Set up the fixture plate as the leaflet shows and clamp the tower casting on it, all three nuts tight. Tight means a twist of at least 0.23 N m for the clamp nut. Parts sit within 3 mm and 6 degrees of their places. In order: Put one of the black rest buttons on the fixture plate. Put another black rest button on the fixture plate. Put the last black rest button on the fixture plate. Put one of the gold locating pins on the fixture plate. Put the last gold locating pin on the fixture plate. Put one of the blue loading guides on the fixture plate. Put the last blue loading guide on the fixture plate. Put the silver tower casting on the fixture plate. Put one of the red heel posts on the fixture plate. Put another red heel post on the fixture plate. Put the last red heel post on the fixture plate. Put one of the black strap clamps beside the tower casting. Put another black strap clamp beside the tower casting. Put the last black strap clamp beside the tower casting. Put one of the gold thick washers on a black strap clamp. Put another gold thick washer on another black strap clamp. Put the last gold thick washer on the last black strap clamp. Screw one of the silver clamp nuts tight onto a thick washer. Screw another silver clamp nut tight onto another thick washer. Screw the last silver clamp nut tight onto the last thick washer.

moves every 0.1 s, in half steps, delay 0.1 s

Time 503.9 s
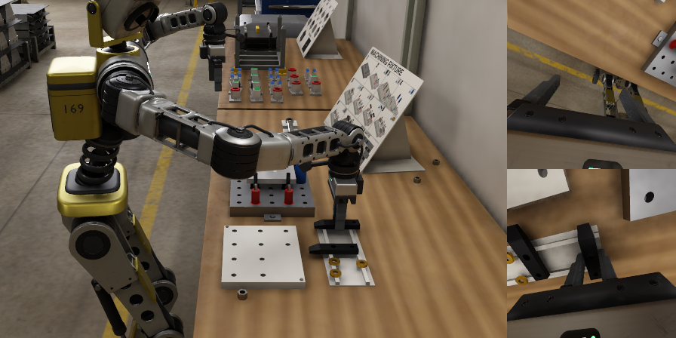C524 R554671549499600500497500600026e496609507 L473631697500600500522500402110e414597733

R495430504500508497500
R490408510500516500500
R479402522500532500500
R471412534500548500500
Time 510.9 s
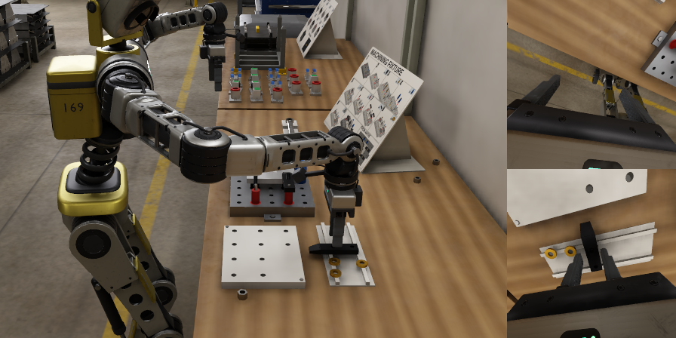C524 R549665522500600500497500600034e483604492 L473631697500600500522500402110e414596733

hold
R503512500
R503526500
R501530502
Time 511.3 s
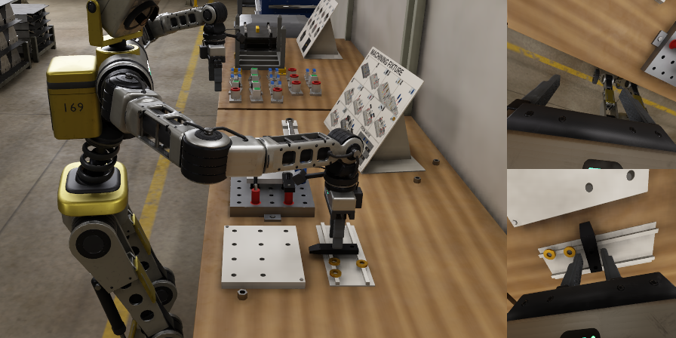C524 R549666522500600500497500600034e483604492 L473631697500600500522500402110e414596733

R500524500
R500514500
hold
R500500500
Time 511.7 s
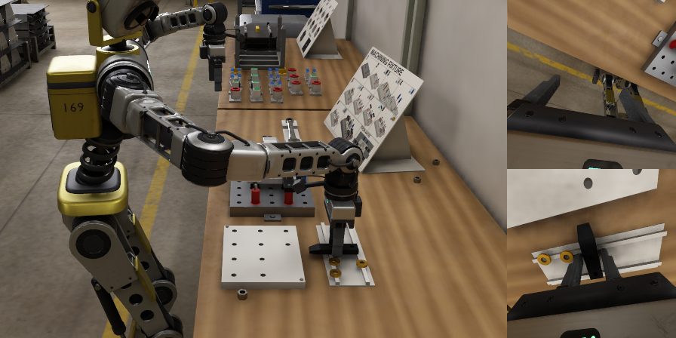C524 R549671523500600500497500600034e484606493 L473631697500600500522500402110e414596733

R499500498500500500466
hold
R500500500
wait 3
R500484500
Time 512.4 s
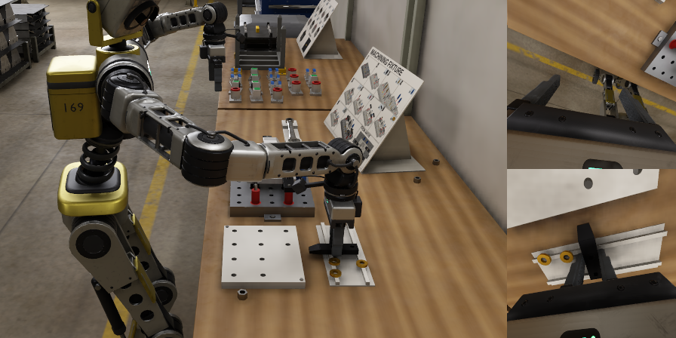C524 R549671523500600500497500600026e484606493 L473631697500600500522500402110e414596733

R500466500
R498434504500504500500
R493412511500508500500
R483402524500518500500
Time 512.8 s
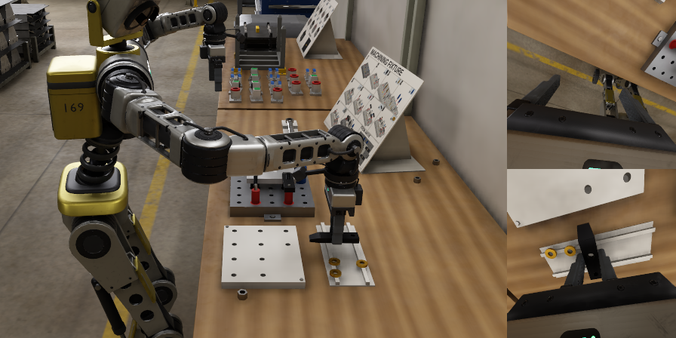C524 R549661523500600500499500600026e483604492 L473631697500600500522500402110e414596733

R470410537500530500500
R459430554500544500500
R447454568501554502500e503484500
R440478579501562502500e501492502
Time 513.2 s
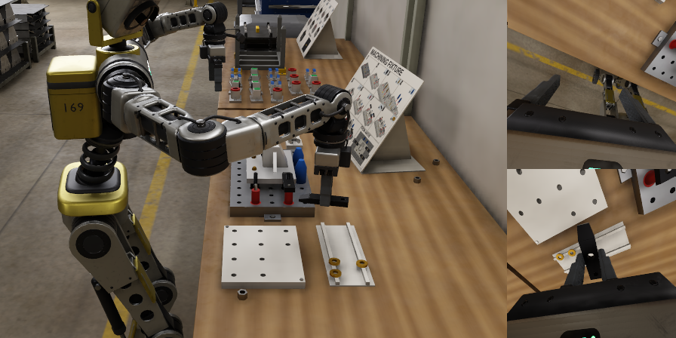C524 R541644532501600500525500597026e483600491 L473631697500600500522500402110e414596733

R437492581500566500500e505498503
R437500581501566502500e513498510
R437500581501564502500
R437500584501564502500
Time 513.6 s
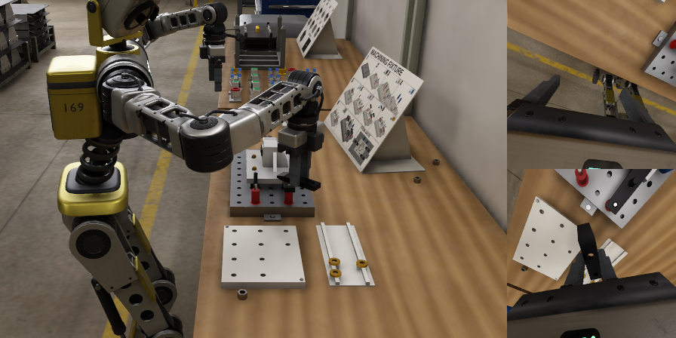C524 R528643549500600500567500575026e484599492 L473632697500600500522500402110e414596733

R437500584500566500500
R437502581500566500500
R439504580501566502500
R442508575501562502500
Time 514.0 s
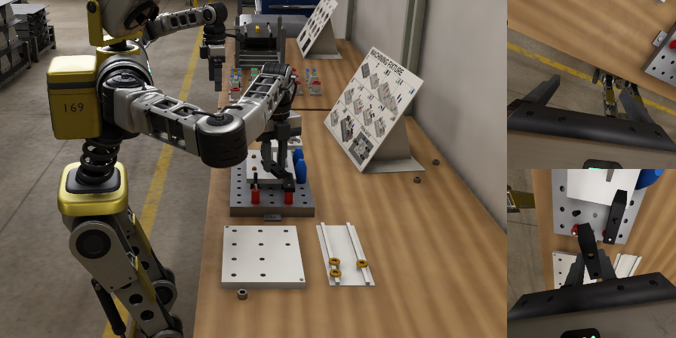C524 R515643567501600499593500536026e490599498 L473631697500600500522500402110e414596733

R450516566501554502500
R467524542501534502500e520504525
R485526517500516500500
R498518504
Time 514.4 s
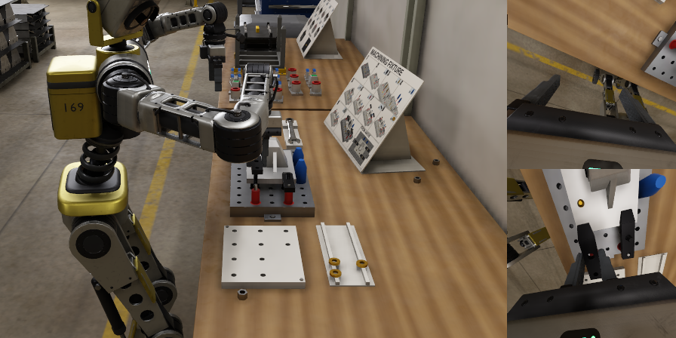C524 R506647578500600500600500504026e497600507 L473631697500600500522500402110e414596733

R498510501
R500504500
hold
hold
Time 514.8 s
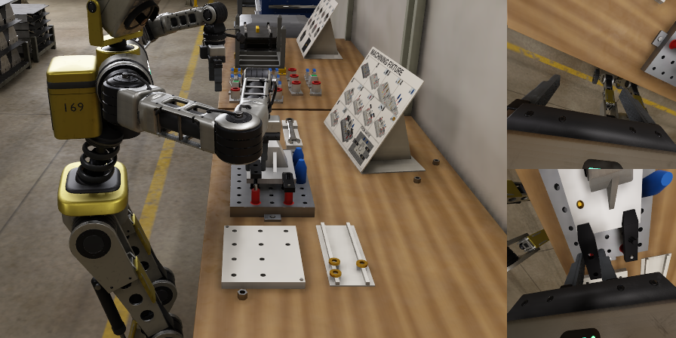C524 R506649578500600500600500503026e497601507 L473631697500600500522500402110e414596733

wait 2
R500504500
R500510500
R500512500
R500510500
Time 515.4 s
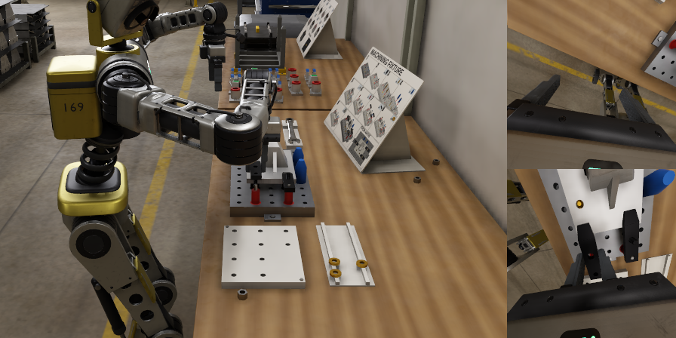C524 R506650578500600500600500503026e497602507 L473631697500600500522500402110e414596733

R500512500
R500514500
R500514500
R500514500
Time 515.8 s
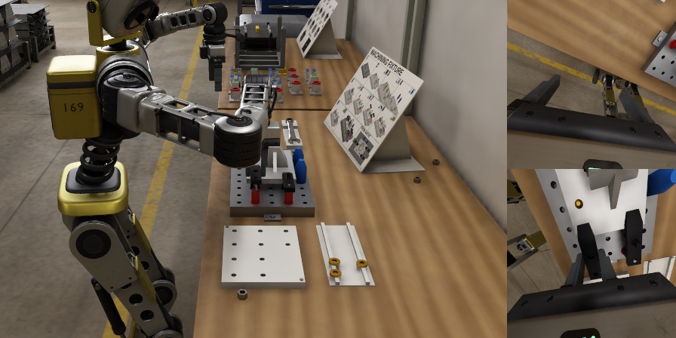C524 R506653578500600500600500503026e497603507 L473631697500600500522500402110e414596733

R500516500
R500516500
R502512499
R500508500
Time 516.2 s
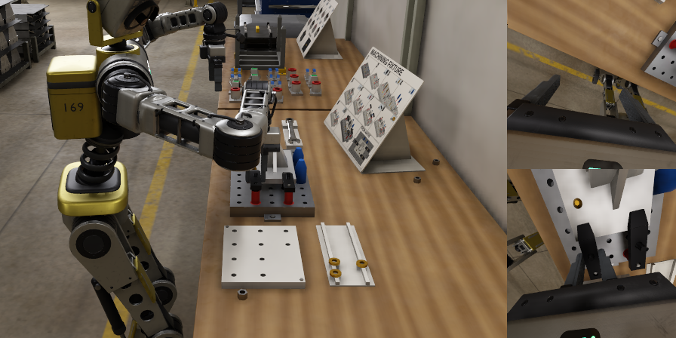C524 R506657578500600500600500503026e497605507 L473631697500600500522500402110e414596733

R500504500
hold
hold
R500502500500500500514
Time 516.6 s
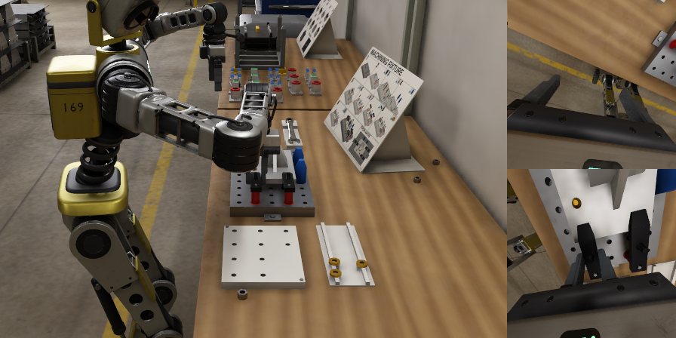C524 R506658578500600500600500503026e497605507 L473631697500600500522500402110e414596733

R500502500500500500508
hold
hold
hold
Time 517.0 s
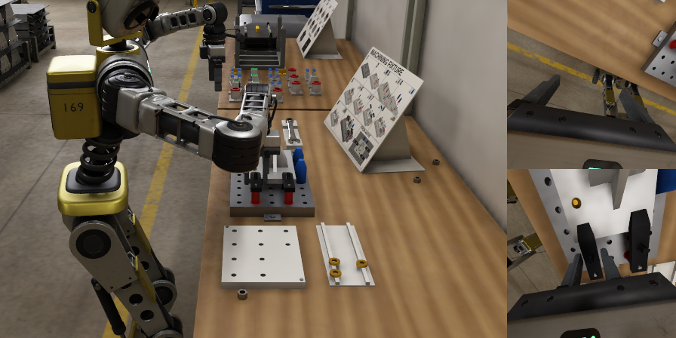C524 R506658578500600500600500503034e497605507 L473631697500600500522500402110e414596733

hold
R500482500
R500464497
R506452488
R515452470
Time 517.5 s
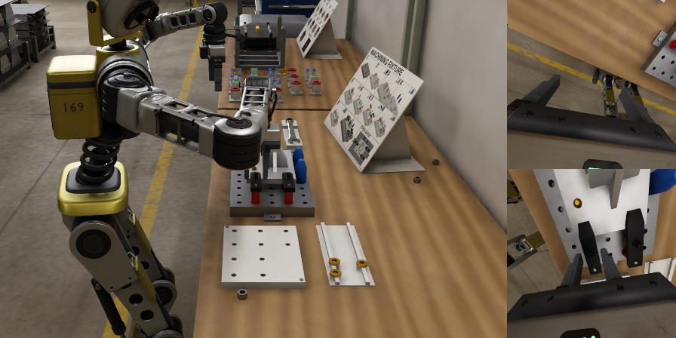C524 R506653578500600500600500503034e497604507 L473631697500600500522500402110e414596733

R530464442
R545480415
R551492400
R552498399
